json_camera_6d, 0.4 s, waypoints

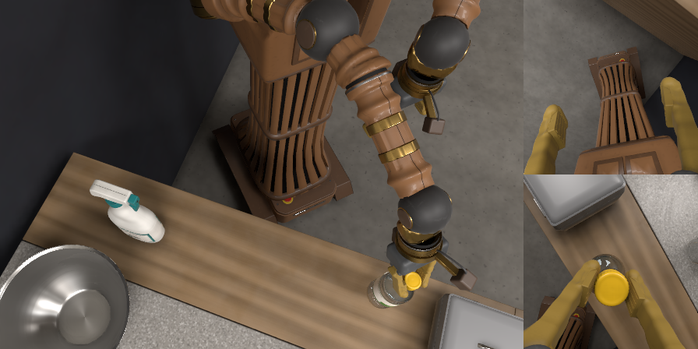R 265 191 752, 16 68 71, -90 39 -17, 25. L 252 -107 793, -1 38 93, -91 39 -17, 100. Camera 970, 1 -38 -93
{"right": {"position": [0.265, 0.191, 0.752], "rotation": [0.396, 0.618, -0.679, -0.904, 0.391, -0.172], "gripper": 0.025}, "left": {"position": [0.252, -0.107, 0.793], "rotation": [0.425, 0.840, -0.337, -0.905, 0.389, -0.169], "gripper": 0.100}}

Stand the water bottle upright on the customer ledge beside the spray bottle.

{"right": {"position": [0.262, 0.183, 0.733], "rotation": [0.412, 0.606, -0.681, -0.896, 0.407, -0.180], "gripper": 0.000}, "left": {"position": [0.251, -0.107, 0.793], "rotation": [0.425, 0.840, -0.338, -0.905, 0.389, -0.170], "gripper": 0.100}}
